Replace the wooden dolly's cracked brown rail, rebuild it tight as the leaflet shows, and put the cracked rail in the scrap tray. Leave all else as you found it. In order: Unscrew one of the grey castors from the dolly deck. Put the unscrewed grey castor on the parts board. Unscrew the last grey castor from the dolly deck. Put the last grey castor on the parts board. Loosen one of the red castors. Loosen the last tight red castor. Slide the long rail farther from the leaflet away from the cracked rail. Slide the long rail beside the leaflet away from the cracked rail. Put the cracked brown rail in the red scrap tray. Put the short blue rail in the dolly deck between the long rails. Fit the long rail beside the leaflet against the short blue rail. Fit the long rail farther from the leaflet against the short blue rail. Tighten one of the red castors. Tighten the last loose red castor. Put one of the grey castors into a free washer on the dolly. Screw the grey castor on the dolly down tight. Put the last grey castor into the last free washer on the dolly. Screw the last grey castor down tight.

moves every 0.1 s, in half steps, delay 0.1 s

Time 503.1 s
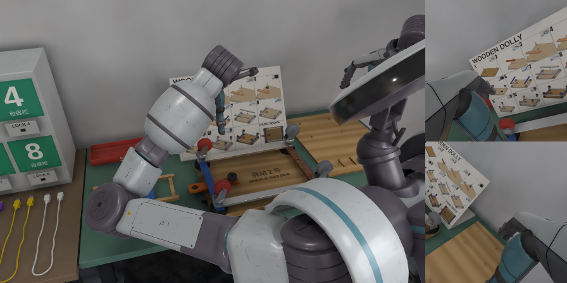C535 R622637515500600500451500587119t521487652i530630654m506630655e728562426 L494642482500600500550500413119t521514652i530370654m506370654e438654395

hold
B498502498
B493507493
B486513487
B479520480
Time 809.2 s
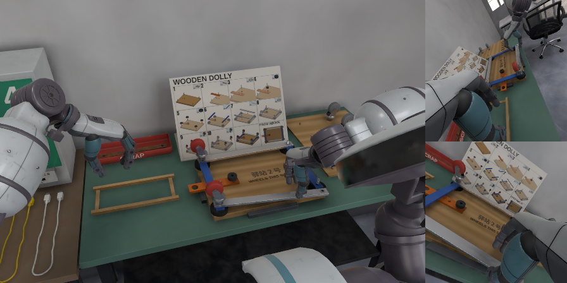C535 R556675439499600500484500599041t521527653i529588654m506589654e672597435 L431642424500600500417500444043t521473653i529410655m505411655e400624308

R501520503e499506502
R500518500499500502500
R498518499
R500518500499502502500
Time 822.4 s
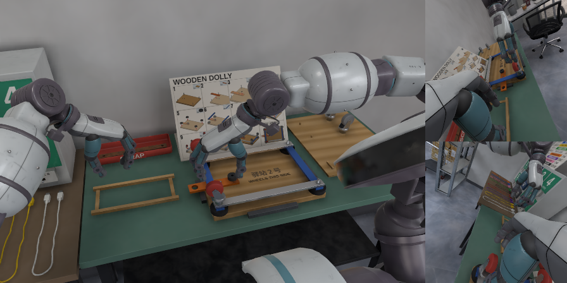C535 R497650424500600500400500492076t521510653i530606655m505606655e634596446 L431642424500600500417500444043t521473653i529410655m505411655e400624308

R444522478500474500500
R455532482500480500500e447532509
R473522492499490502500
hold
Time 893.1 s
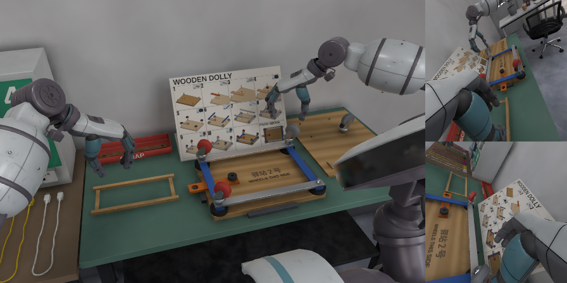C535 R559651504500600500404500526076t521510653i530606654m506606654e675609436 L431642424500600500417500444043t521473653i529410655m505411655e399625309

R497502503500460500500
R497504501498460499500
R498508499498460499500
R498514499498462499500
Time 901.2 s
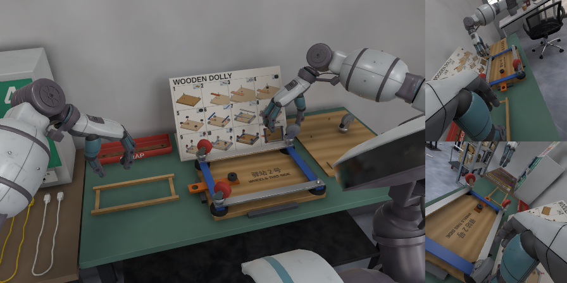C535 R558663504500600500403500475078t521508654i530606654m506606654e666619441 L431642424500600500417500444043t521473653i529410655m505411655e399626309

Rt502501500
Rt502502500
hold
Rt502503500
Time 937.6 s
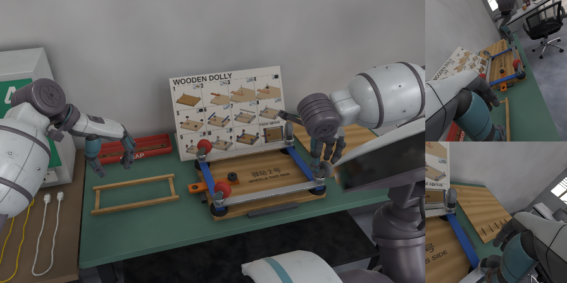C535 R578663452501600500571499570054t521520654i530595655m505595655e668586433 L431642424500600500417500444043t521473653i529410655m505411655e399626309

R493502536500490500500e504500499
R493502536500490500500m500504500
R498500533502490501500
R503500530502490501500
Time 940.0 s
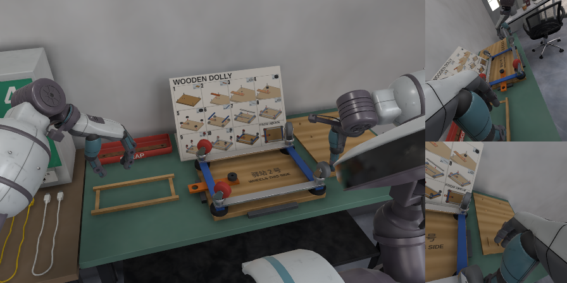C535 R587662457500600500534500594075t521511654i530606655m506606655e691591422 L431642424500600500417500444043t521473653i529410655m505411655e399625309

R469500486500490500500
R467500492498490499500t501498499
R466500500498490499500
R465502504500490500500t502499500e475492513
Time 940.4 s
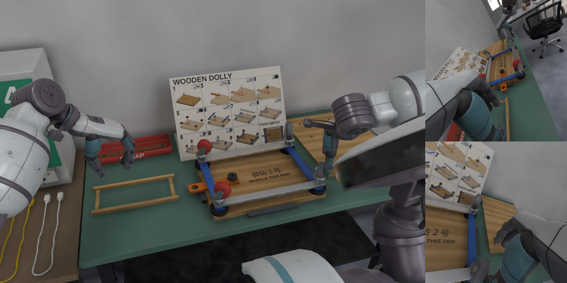C535 R580662454500600500527500596076t520509653i530606655m506606655e687590425 L431642424500600500417500444043t521473653i529410655m505411655e399625309

R465500510500490500500
R469500513499490502500t502500501
R473498521499490502500
R480500525502490501500
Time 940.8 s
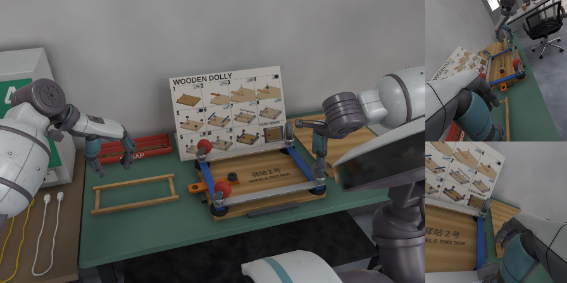C535 R574662456500600500520500598078t521508653i530606655m506606655e682589427 L431642424500600500417500444043t521473653i529410655m505411655e399626309

R483500526502490501500t502502501
R485500527500490500500t502503500e499498502
R492498531499490502500t502504500
R496498532501490503500t501504500
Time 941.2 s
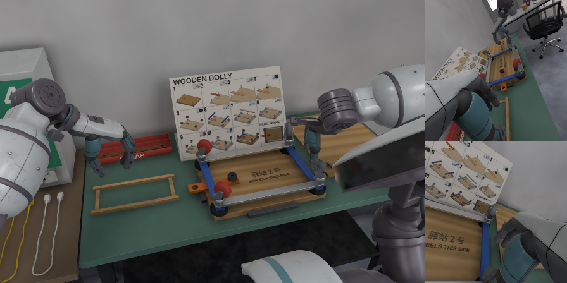C535 R571662461501600500513500599078t522507654i530606655m506606655e681590428 L431642424500600500417500444043t521473653i529410655m505411655e399626309

R505500531502490501500t500504500
R511500526500490500500
R514502523500490500500
R517502520500488500500t499503500
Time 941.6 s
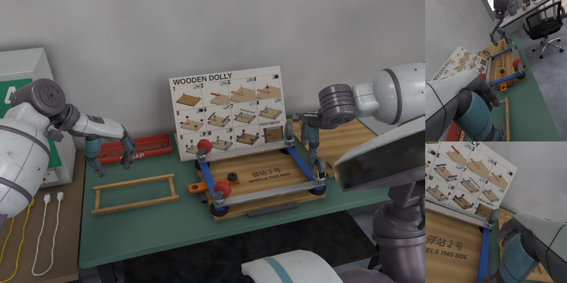C535 R571662468500600500505500600076t523510653i530606655m506606655e685592426 L431642424500600500417500444043t521473653i529410655m505411655e399626309

R521502515500488500500t498502500e533508483
R526500510501490503500
R526500504501490503500t497500500
R526502498500490500500
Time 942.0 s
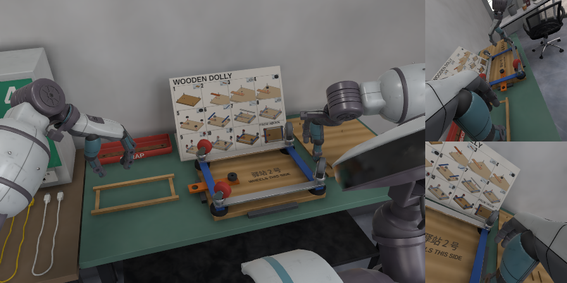C535 R576662471500600500498500600074t523512653i530606655m506606655e691594423 L431642424500600500417501444043t521473653i529410655m505411655e399626309

R523500493500488500500t497499500
R521498488500488500500
R518498483500490500500t497498500
R515500478500490500500t498497500
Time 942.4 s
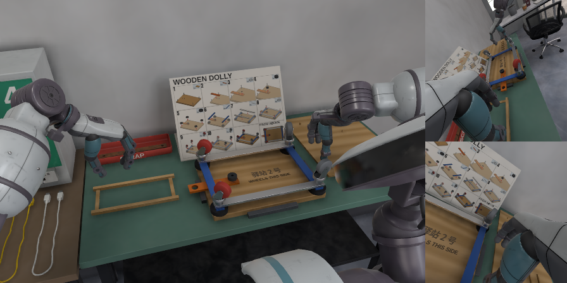C535 R580662469500600500490500599073t521513654i530606655m506606655e697596419 L431642424500600500417500444043t521473653i529410655m505411655e399626309

R512502474500490500500t498496499e530524484
R509502471500488500500t499496499
R503502470498488499500t500496499
R495502469498490499500
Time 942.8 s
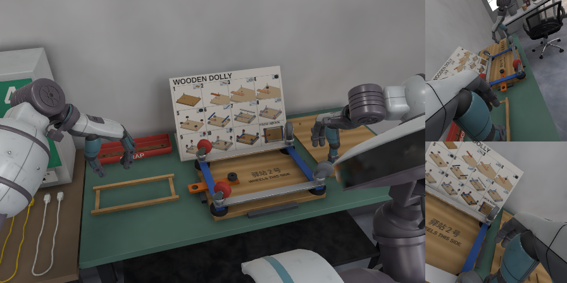C535 R582662464500600501482499598075t519511653i530606655m506606655e702600416 L431642424500600500417500444043t521473653i529410655m505411655e399625309

R487502469500490500500t502497500
R482502469500490500500
R479500474499490502500
R474498477499490502500t502499501
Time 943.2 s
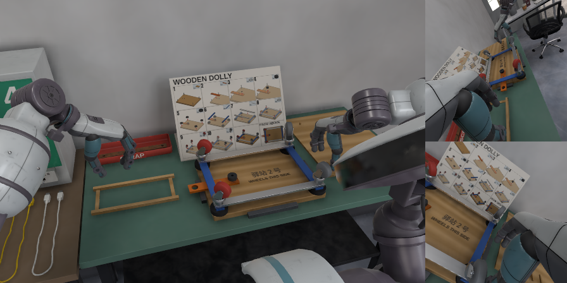C535 R580663457500600500475500597077t520508653i530606655m506606655e701600416 L431642424500600500417500444043t521473653i529410655m505411655e399625309

R470500482500490500500t503499501
R470500489500490500500t503500501
R481502494t503501500
R492500498
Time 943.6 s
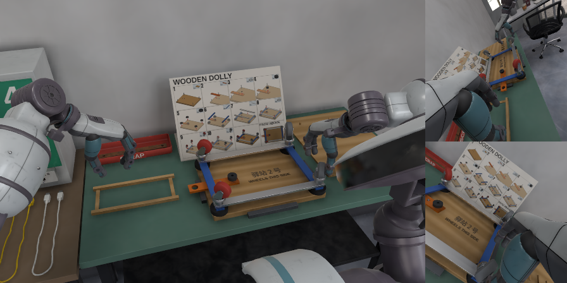C535 R574663454500600501468499595078t521507653i530606655m506606655e698599419 L431642424500600500417500444043t521473653i529410655m505411655e399625309

Rt502502500
Rt502502500
R497500501
R485500502498496499500t501502500
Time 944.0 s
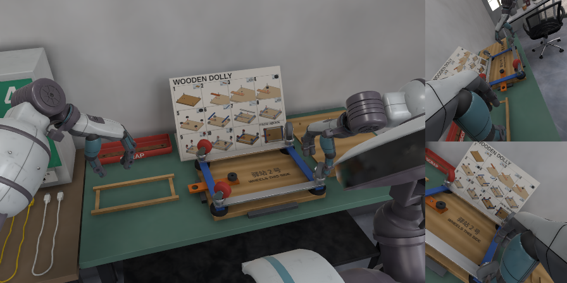C535 R574663454500600500468499595077t522508653i530606655m506606655e698599419 L431642424500600500417500444043t521473653i529410655m505411655e399625309

R474500502498492499500t501502500
R467500506500490500500t501503500
R467502511502490501500
R472500516500488500500e479492512
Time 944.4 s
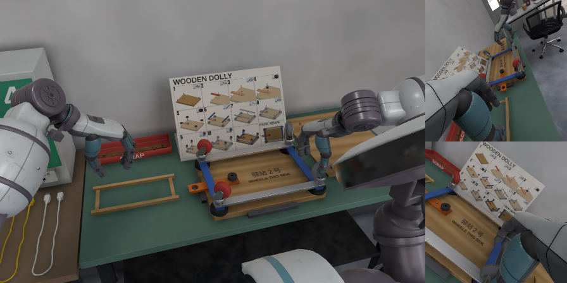C535 R569663455500600500463500593077t522509653i530606655m506606655e694599422 L431642424500600500417500444043t521473653i529410655m505411655e399625309

R477500520500490500500
R480498523500490500500t500503500
R483498526499490502500
R491500529499490502500
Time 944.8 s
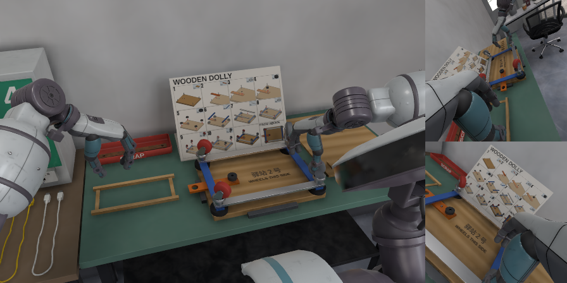C535 R564663459500600500456500590076t523509653i530606655m506606655e691598424 L431642424500600500417500444043t521473653i529410655m505411655e399626309

R498500527502490501500t499502500
R503500524502490501500
R507500525502490501500t498502500
R514500523500490500500
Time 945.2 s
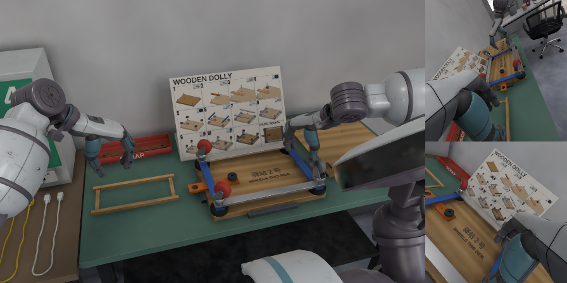C535 R563663463500600500450500587075t523510653i530606655m506606655e691599424 L431642424500600500417500444043t521473653i529410655m505411655e399626309

R517500520499488502500t497501500e519506487
R522500515499488502500
R527502508500488500500t497499500
R527504500500490500500
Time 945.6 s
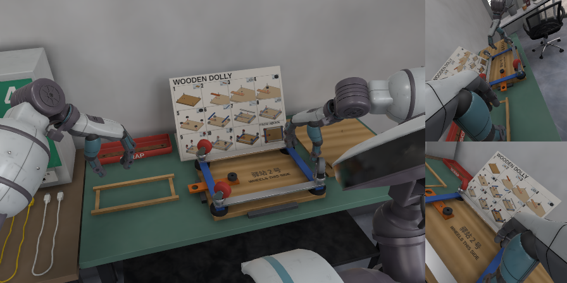C535 R567663468500600500443500582073t522512653i530606655m506606655e696601421 L431642424500600500417500444043t521473653i529410655m505411655e399625309

R526502498500490500500t498498500
R527500494500490500500t498497500
R525500487500488500500
R523500480500488500500t499496500
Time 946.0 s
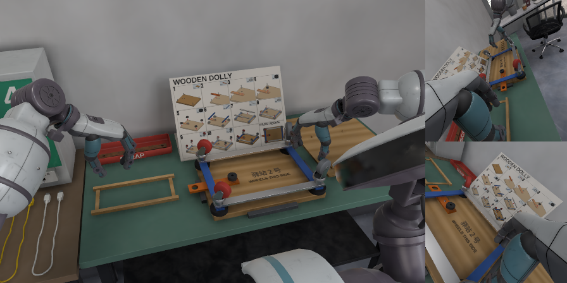C535 R572663467500600500437500578074t520512653i530606655m506606655e702604417 L431642424500600500417500444043t521473653i529410655m505411655e399625309

R518500476500490500500e524500478
R513500473500490500500t501496500
R508500469498490499500
R502498467497490501500
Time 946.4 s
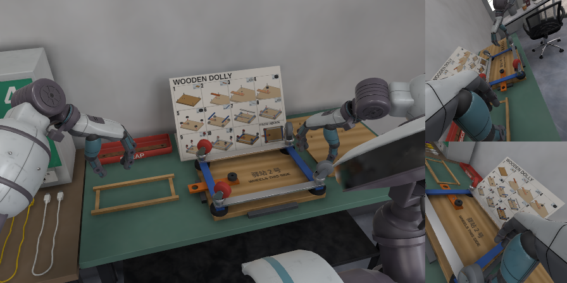C535 R576663463500600501432500573075t519510653i530606655m506606655e705604413 L431642424500600500417500444043t521473653i529410655m505411655e399626309

R497500468500490500500t502498500
R491500468500490500500
R487502469498490499500t503499500
R482502471498490499500t503500500
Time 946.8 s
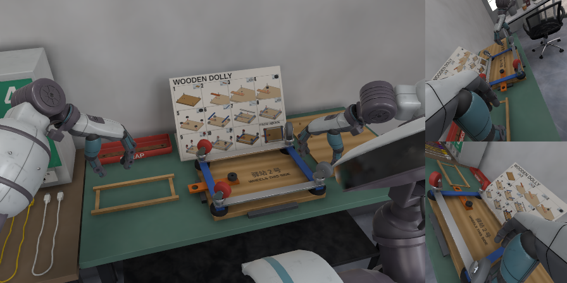C535 R575663456500600501427500568077t520508653i530606655m506606655e707605412 L431642424500600500417500444043t521473653i529410655m505411655e399626309

R479500474500490500500
R472498481500490500500e485490514
R469500486500490500500t502501500
R468500490500490500500t502502500
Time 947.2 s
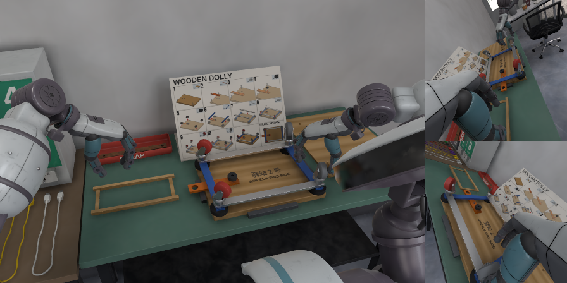C535 R570663451500600500421500561078t521507653i530606655m506606655e704603415 L431641424500600500417500444043t521473653i529410655m505411655e399625309

R468500494499490502500
R468500501499490502500t502503500
R470502508500490500500t501503500e475490519
R471502512500490500500t501504500
